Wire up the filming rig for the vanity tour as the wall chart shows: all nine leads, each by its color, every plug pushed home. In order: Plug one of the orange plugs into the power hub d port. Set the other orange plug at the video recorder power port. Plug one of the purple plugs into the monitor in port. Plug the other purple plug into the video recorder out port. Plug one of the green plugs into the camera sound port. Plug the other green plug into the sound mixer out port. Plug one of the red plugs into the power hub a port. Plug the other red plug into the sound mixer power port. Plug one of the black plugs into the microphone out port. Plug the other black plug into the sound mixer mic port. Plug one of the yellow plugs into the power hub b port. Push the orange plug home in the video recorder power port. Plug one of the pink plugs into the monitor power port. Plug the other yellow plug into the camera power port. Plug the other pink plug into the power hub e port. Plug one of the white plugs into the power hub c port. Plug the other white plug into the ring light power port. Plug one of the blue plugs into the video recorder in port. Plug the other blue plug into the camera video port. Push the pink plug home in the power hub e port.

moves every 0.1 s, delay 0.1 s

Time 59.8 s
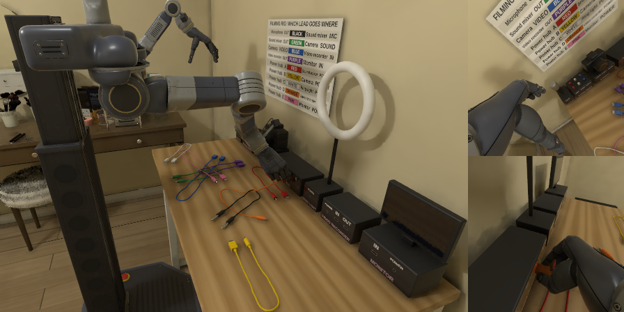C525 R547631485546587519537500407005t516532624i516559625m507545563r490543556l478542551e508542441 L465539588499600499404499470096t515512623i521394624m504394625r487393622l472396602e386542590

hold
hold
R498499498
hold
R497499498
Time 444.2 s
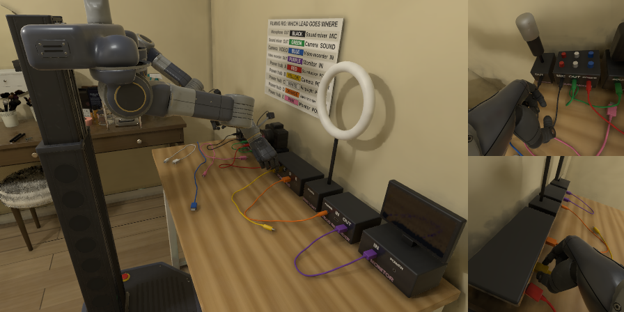C525 R539631504535592516537502407004t517533624i515561625m507545563r489544556l478542551e501557450 L485617576518595474446488417009t517471607i518436608m506456574r490460566l479461559e396526591

R499500498t500499500i500502500
Rt501498500i500503500
Rt501497499i500503499
Rt500496500i500504500m500500502r500499502l500499502
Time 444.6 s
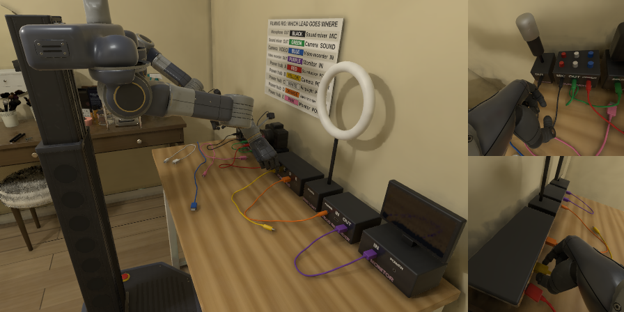C525 R539631504535592516537502407009t518530624i515564626m507545563r489544556l478542551e501558450 L485617575518595474446488417009t517471607i518436608m506456574r490460566l479461559e397526591

Rt498496500m500497504r500498505l500499503
Rm500500505r500499503l501498505
Rm500499507r500498506l501499503
Rt499500500m500500503r500500504l501498504
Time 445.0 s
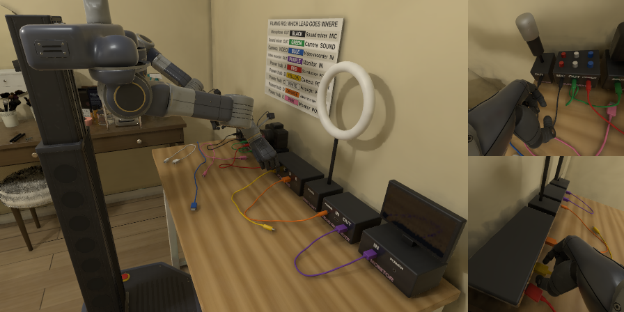C525 R539631504535592516537502407014t516526624i515567626m507544568r490542560l478540555e501558450 L485617575518595474446488417009t517471607i518436608m506456574r490460566l479461559e397526591

Rm499500506
R499497499m499499503r500500502l501499503
R499495498m500500502
R499491499m500500502
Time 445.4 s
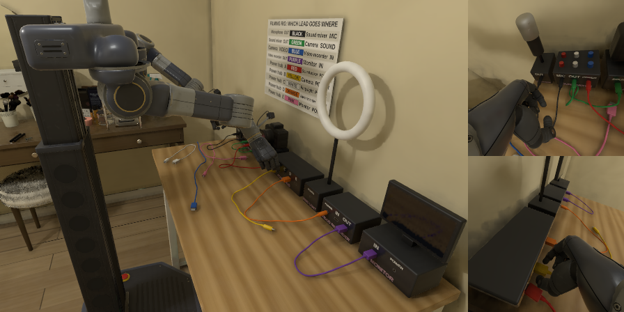C525 R539630503535592516537502407013t515527624i516567626m506543573r490541564l479539559e501557450 L485617575518595474446488417009t517471607i518436608m506456574r490460566l479461559e397526591

R497488500r500499501l500500501
R495487502
R494488506r500499501
R493493512
